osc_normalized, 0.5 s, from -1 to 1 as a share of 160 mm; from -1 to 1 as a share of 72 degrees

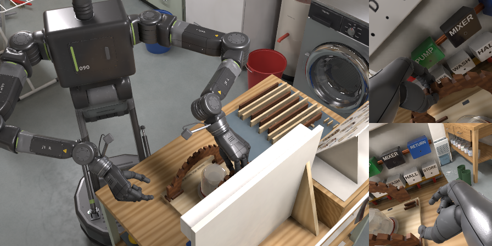R 556 77 1007, 4 82 -57, 100 -5 0, 30, tips 15 16 124, 15 78 126, 7 44 74, -10 40 66, -21 39 60. L 605 345 1054, 17 12 -98, -89 -42 -21, 7, tips 15 -35 124, 23 -57 125, 7 -57 125, -10 -43 56, -22 -42 51. Base. Camera 1331 5 2107, -67 17 -72, 27 96 -2

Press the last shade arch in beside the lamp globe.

[-0.002, 0.001, 0.002, 0.000, 0.000, 0.000, 0.37, 0.000, 0.000, 0.000, 0.000, 0.000, 0.000, 0.000, 0.000, 0.000, 0.000, 0.000, 0.000, 0.000, 0.000, 0.000, 0.010, -0.039, -0.095, 0.000, 0.002, -0.001, 1.00, 0.000, 0.000, 0.000, 0.000, 0.000, 0.000, 0.000, 0.000, 0.000, 0.000, 0.000, 0.000, 0.000, 0.000, 0.000, 0.000, 0.000, 0.000]
